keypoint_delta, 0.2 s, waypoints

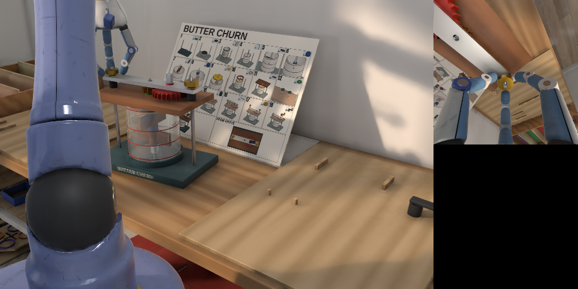R -239 260 1053, 0 100 0, -97 0 24, 36, tips 0 -26 147, 23 13 147, -23 12 146. Base. Camera 475, -1 39 92, 100 1 0

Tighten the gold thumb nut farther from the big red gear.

R500500500490501503510501497t500506500i495497500m504498500 B500500500
